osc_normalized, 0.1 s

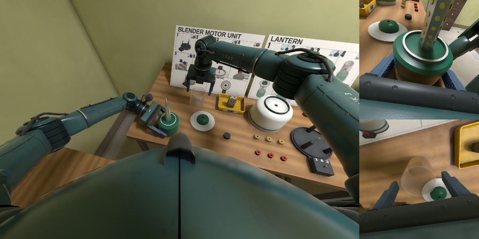R 591 -93 94, 0 0 -100, -25 -97 0, 94. L 434 47 27, -38 -84 -38, -91 41 0, 91. Base. Head 0 55. Camera 101 0 551, 57 0 -82, 0 -100 0

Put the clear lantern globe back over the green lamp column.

[0.001, -0.001, -0.028, 0.000, 0.000, 0.000, -0.71, 0.000, 0.000, 0.000, 0.000, 0.000, 0.000, -0.48, 0.000, 0.000, 0.000, 0.000, 0.000]
